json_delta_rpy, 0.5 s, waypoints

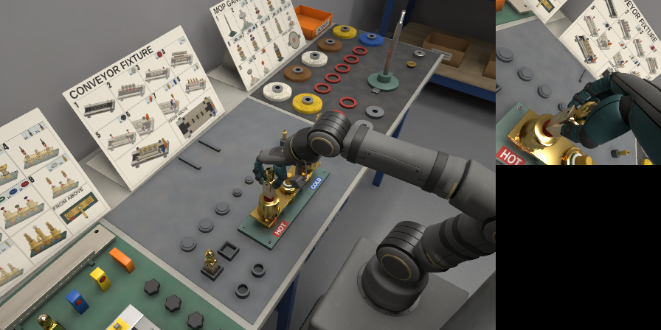R 367 74 161, 1 0 -100, 100 -3 1, 19, tips 12 25 104, 20 56 105, 4 56 105. Base. Camera 85 541 779, 41 -56 -72, -81 -59 -1

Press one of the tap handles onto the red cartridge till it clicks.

{"arm": {"position": {"x": -0.4, "y": -0.1, "z": -19.5}, "grip": 0.05, "thumb": {"thumb_x": 3.3, "thumb_y": 31.1, "thumb_z": -15.0}, "index": {"index_x": -3.1, "index_y": -17.6, "index_z": -6.4}, "middle": {"middle_x": 0.5, "middle_y": -16.7, "middle_z": -8.3}}, "base": {"forward": 0.1, "left": 0.0, "turn_left": 0.0}}
